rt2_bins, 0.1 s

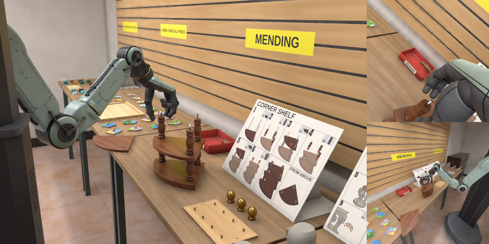R 438 -479 216, 2 -2 -100, 41 -91 3, 49, tips 20 22 148, 31 90 150, 8 90 150, -13 49 80. Base. Camera -854 -305 576, 94 -19 -29, -20 -98 0

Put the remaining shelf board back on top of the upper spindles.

0 128 128 137 128 128 128 147 128 128 128 128 128 128 128 128 128 128 128 128 128 128 128
